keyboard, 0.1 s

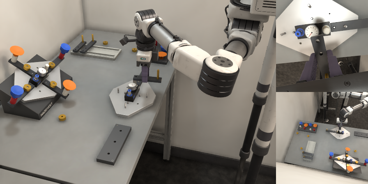R 23 618 1013, 0 100 0, 18 0 98, 23. Base. Camera 1573, 0 56 83, 100 1 0

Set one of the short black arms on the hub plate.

> d4 f5 s6 e2 x23
